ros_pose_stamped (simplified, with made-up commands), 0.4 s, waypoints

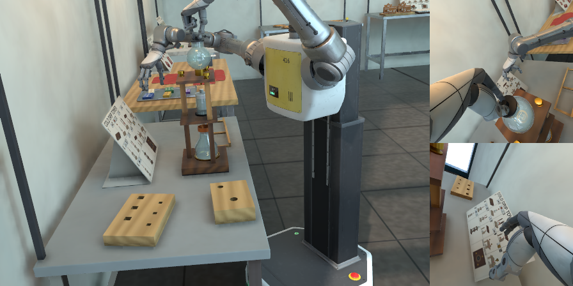R 441 -520 316, 0 0 -100, 92 39 0, 89, tips 10 -1 133, 26 104 135, 7 104 135, -11 44 71. L 336 -258 535, -1 -4 -100, -57 82 -3, 3, tips 16 -36 135, 17 -63 136, 7 -47 71, -11 -45 63. Base. Camera 1035 1279 727, -41 -84 -35, -89 46 -7
right_pose: {position: {x: 0.4410, y: -0.5196, z: 0.3159}, orientation: {x: 0.552, y: 0.834, z: 0.001, w: 0.001}}
right_gripper: {position: 0.0887}
right_thumb: {thumb_x: 0.0101, thumb_y: -0.0013, thumb_z: 0.1334}
right_index: {index_x: 0.0259, index_y: 0.1035, index_z: 0.1353}
right_middle: {middle_x: 0.0069, middle_y: 0.1037, middle_z: 0.1355}
right_ring: {ring_x: -0.0106, ring_y: 0.0438, ring_z: 0.0712}
left_pose: {position: {x: 0.3362, y: -0.2581, z: 0.5348}, orientation: {x: 0.296, y: -0.955, z: 0.020, w: 0.009}}
left_gripper: {position: 0.0029}
left_thumb: {thumb_x: 0.0161, thumb_y: -0.0359, thumb_z: 0.1346}
left_index: {index_x: 0.0169, index_y: -0.0628, index_z: 0.1361}
left_middle: {middle_x: 0.0073, middle_y: -0.0473, middle_z: 0.0707}
left_ring: {ring_x: -0.0107, ring_y: -0.0453, ring_z: 0.0630}
base: {forward: 0.0000, left: 0.0000, turn_left: 0.000}

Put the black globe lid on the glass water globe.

right_pose: {position: {x: 0.4413, y: -0.5200, z: 0.3155}, orientation: {x: 0.553, y: 0.833, z: 0.000, w: 0.000}}
right_gripper: {position: 0.0889}
right_thumb: {thumb_x: 0.0104, thumb_y: -0.0013, thumb_z: 0.1334}
right_index: {index_x: 0.0263, index_y: 0.1036, index_z: 0.1353}
right_middle: {middle_x: 0.0068, middle_y: 0.1041, middle_z: 0.1354}
right_ring: {ring_x: -0.0107, ring_y: 0.0438, ring_z: 0.0713}
left_pose: {position: {x: 0.3362, y: -0.2581, z: 0.5350}, orientation: {x: 0.296, y: -0.955, z: 0.019, w: 0.009}}
left_gripper: {position: 0.0037}
left_thumb: {thumb_x: 0.0161, thumb_y: -0.0349, thumb_z: 0.1347}
left_index: {index_x: 0.0172, index_y: -0.0634, index_z: 0.1359}
left_middle: {middle_x: 0.0073, middle_y: -0.0472, middle_z: 0.0708}
left_ring: {ring_x: -0.0108, ring_y: -0.0451, ring_z: 0.0631}
base: {forward: -0.0001, left: -0.0001, turn_left: 0.000}
